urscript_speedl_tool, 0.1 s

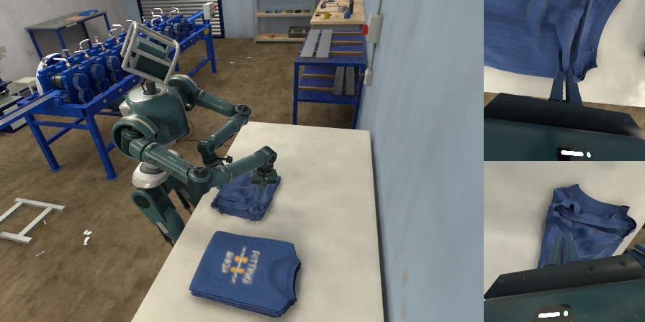R 16 919 1039, -18 98 5, -97 -17 -16, 7. L -167 921 1106, 16 98 -8, -35 -1 -94, 7. Base. Camera 1817, -4 58 81, 100 7 0

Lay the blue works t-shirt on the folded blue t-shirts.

speedl(in_tool([0.000, 0.000, 0.000, -0.01, 0.03, 1.74]), a=5) # right
rq_move(235) # right
speedl(in_tool([0.000, 0.000, 0.000, 0.00, 0.00, 0.00]), a=5) # left
rq_move(235) # left
set_base([0.000, 0.000, 0.00])
